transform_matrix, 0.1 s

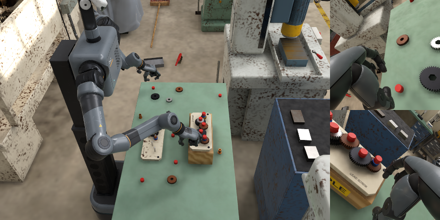R 510 -221 163, 0 0 -100, 99 12 0, 43, tips 17 6 120, 27 87 121, 6 44 75, -13 40 67. L 233 385 82, 0 0 -100, -88 -48 0, 18, tips 17 -22 108, 26 -70 109, 6 -44 75, -13 -40 67. Base. Camera 528 -1193 1358, -10 71 -70, 99 9 -5
right matrix: -0.120 0.993 -0.001 0.510 0.993 0.120 -0.003 -0.221 -0.002 -0.001 -1.000 0.163; gripper: 0.043; thumb: 0.017 0.006 0.120; index: 0.027 0.087 0.121; middle: 0.006 0.044 0.075; ring: -0.013 0.040 0.067
left matrix: 0.483 -0.876 0.003 0.233 -0.876 -0.483 -0.001 0.385 0.003 -0.003 -1.000 0.082; gripper: 0.018; thumb: 0.017 -0.022 0.108; index: 0.026 -0.070 0.109; middle: 0.006 -0.044 0.075; ring: -0.013 -0.040 0.067
base: 0.000 0.000 0.000

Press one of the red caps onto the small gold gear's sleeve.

right matrix: -0.120 0.993 -0.003 0.510 0.993 0.120 -0.002 -0.221 -0.002 -0.003 -1.000 0.163; thumb: 0.016 0.007 0.120; index: 0.027 0.086 0.121; ring: -0.013 0.040 0.066
left matrix: 0.497 -0.868 0.006 0.232 -0.868 -0.497 0.002 0.386 0.001 -0.006 -1.000 0.074; thumb: 0.017 -0.022 0.107; ring: -0.013 -0.040 0.066
